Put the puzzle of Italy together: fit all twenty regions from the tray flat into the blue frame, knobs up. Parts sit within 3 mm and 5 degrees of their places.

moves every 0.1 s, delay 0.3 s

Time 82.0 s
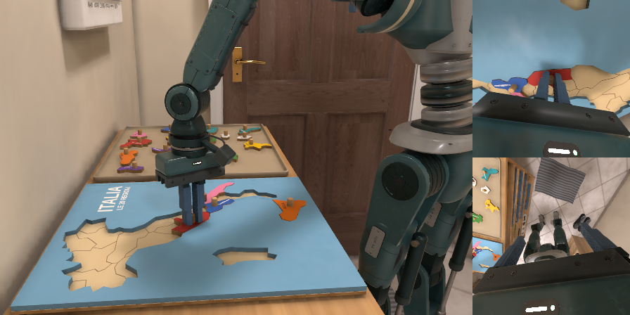C519 R596507584500600500580500559110e653485621 L483596423500600499417500444011e519475419

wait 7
L500500500500500500514
L500500500500500500508
hold
hold
hold
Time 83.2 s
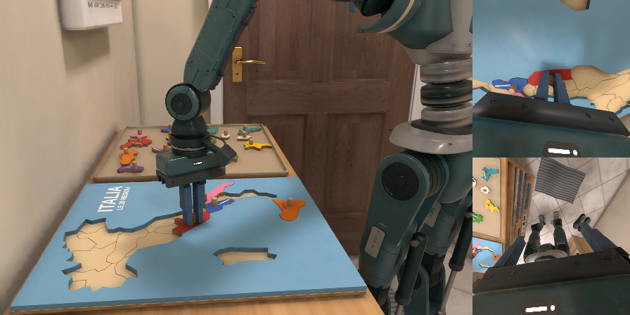C519 R596507584500600500580500559110e653485621 L483596423500600499417500444016e519475419

hold
L500498500
L500496500
L500493500
L500490500
L500488500500500500504
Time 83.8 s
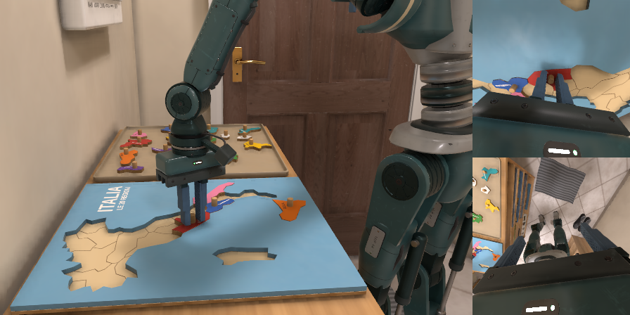C519 R596507584500600500580500559110e653485621 L483595423500600499417500444019e519475419

L500487500
L500489500500500500508
L500491499
L500494500
